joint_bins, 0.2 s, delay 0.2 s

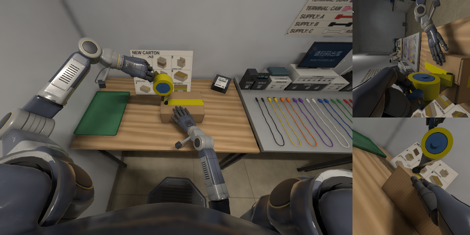R joints 46 -15 -59 101 13 -33 -29, 466 0 817, 40 20 -90, 79 42 44, 30, tips 56 104 74, 27 143 97, 4 154 102, -18 145 98, -40 122 86. L joints 52 77 -70 79 116 -68 -108, 580 169 1068, 63 -30 -72, 38 92 -5, 13, tips 28 -30 124, 21 -63 126, 5 -53 122, -10 -38 114, -21 -28 90. Torso joints 585. Base. Head 3 56. Camera 102 6 1435, 56 3 -83, 6 -100 0

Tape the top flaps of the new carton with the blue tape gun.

128 128 128 128 128 128 128 38 128 128 128 128 128 128 128 129 128 128 128 128 128 128 127 138 112 137 105 146 109 98 0 128 128 128 128 128 128 128 128 128 128 128 128 128 128 128 128 128 128 128 128 128
